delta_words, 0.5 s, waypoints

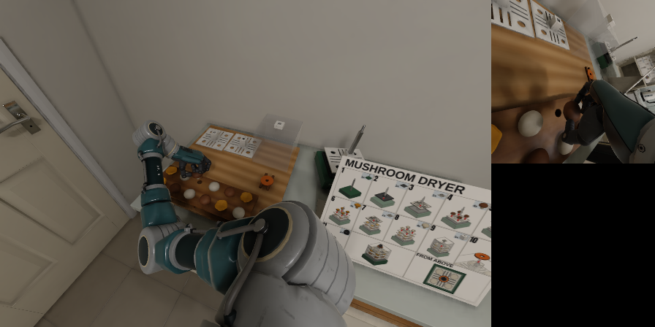R -179 537 472, 9 97 -22, 93 0 37, 22, tips 17 21 107, 17 72 108, 6 44 68, -10 40 60, -21 40 54. Base. Head -68 45. Camera 613, 0 71 71, 100 0 0

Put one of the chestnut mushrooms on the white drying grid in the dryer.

R up 5 tipaway 0 close 15t500507498i501493498m500501495r499502497l500501497 B500500500
